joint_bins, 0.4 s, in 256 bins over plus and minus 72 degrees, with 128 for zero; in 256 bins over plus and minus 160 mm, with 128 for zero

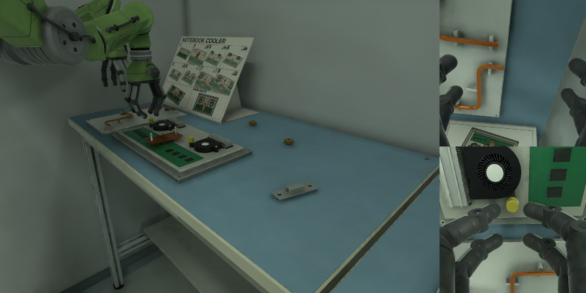R joints -35 3 39 60 134 128 -11, 455 66 54, 0 0 -100, -100 0 0, 21, tips 19 -19 147, 18 19 147, -18 19 147, -18 -19 147. L joints 16 -2 34 84 112 158 12, 471 306 102, 0 0 -100, -11 99 0, 111, tips 18 64 146, 18 -64 147, -18 -64 147, -18 63 147. Torso joints 826. Base. Camera 89 -707 283, 59 70 -39, 76 -65 -1

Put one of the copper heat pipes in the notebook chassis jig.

140 114 144 134 118 143 107 44 128 128 128 128 128 128 128 128 128 128 128 128 116 146 113 113 150 100 155 176 128 123 128 128 141 128 128 141 128 128 115 128 125 128 128 128
